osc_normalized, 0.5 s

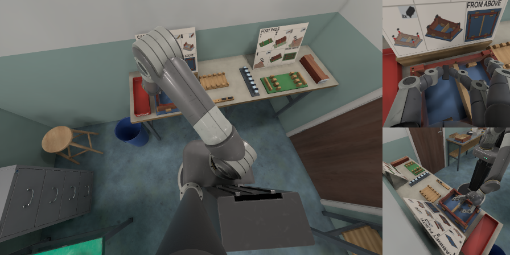R 678 302 153, 72 -15 -68, -17 -99 4, 10, tips 0 -19 175, 30 94 176, 0 15 177, -30 95 176. Base. Camera -3 154 903, 37 -2 -93, -6 -100 0

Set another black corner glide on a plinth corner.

[0.149, 0.515, -0.036, 0.004, -0.001, 0.421, 1.00, 0.000, 0.000, 0.000, 0.000, 0.000, 0.000, 0.000, 0.000, 0.000, 0.000, 0.000, 0.000, 0.000, 0.000, 0.000]
